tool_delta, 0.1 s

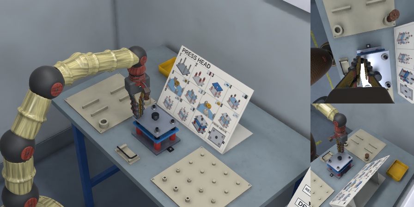R -85 1343 1513, 0 100 0, 85 0 52, 10. Base. Camera 1470, -1 65 76, 100 1 0

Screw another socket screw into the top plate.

R499499500500500558497 B500500500
